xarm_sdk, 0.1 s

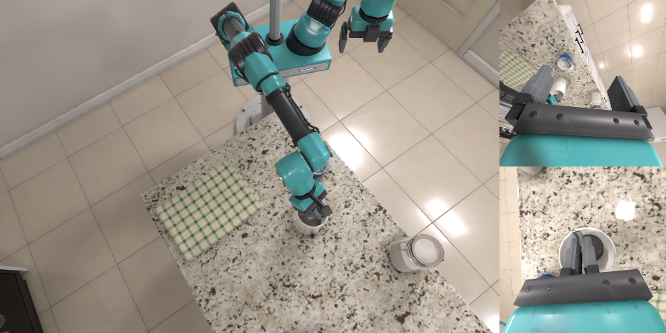R 894 -69 150, 50 35 -79, 57 -82 0, 7. L 518 114 408, 0 0 -100, 22 98 0, 94. Camera 1076 -259 1072, -37 2 -93, 18 98 -6
right.set_servo_cartesian([893.8, -69.5, 150.4, -179.9, -37.5, 34.5])
right.set_gripper_position(66)
left.set_servo_cartesian([517.9, 114.2, 408.1, -180.0, 0.1, 167.4])
left.set_gripper_position(850)

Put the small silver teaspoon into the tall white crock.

right.set_servo_cartesian([893.8, -69.5, 131.4, -179.9, -37.5, 34.5])
right.set_gripper_position(1)
left.set_servo_cartesian([517.9, 114.1, 408.1, -180.0, 0.1, 167.4])
